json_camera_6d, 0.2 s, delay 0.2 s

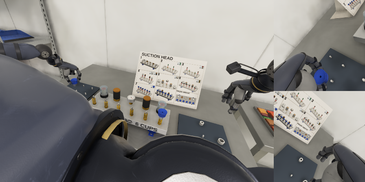R 359 54 482, -8 83 55, 32 -50 80, 52, tips 15 13 124, 24 80 126, 6 80 126, -10 40 66, -21 39 60. L -392 -64 769, -8 83 56, -63 39 -67, 30, tips 15 -24 124, 24 -69 126, 6 -69 125, -10 -40 59, -21 -39 54. Base. Camera 489, 8 -83 -55
{"right": {"position": [0.359, 0.054, 0.482], "rotation": [-0.942, -0.247, 0.226, 0.324, -0.504, 0.801], "gripper": 0.052, "thumb": [0.015, 0.013, 0.124], "index": [0.024, 0.080, 0.126], "middle": [0.006, 0.080, 0.126], "ring": [-0.010, 0.040, 0.066], "little": [-0.021, 0.039, 0.060]}, "left": {"position": [-0.392, -0.064, 0.769], "rotation": [0.776, 0.403, -0.486, -0.626, 0.394, -0.673], "gripper": 0.030, "thumb": [0.015, -0.024, 0.124], "index": [0.024, -0.069, 0.126], "middle": [0.006, -0.069, 0.125], "ring": [-0.010, -0.040, 0.059], "little": [-0.021, -0.039, 0.054]}, "base": [0.000, 0.000, 0.000]}

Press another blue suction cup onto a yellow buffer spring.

{"right": {"position": [0.359, 0.054, 0.483], "rotation": [-0.942, -0.247, 0.226, 0.324, -0.503, 0.801], "gripper": 0.052, "thumb": [0.015, 0.013, 0.124], "index": [0.024, 0.079, 0.126], "middle": [0.006, 0.079, 0.126], "ring": [-0.010, 0.040, 0.066], "little": [-0.022, 0.039, 0.059]}, "left": {"position": [-0.391, -0.066, 0.767], "rotation": [0.776, 0.400, -0.488, -0.625, 0.387, -0.678], "gripper": 0.015, "thumb": [0.016, -0.044, 0.119], "index": [0.023, -0.058, 0.123], "middle": [0.006, -0.059, 0.122], "ring": [-0.010, -0.042, 0.056], "little": [-0.021, -0.040, 0.052]}, "base": [0.000, 0.000, 0.000]}
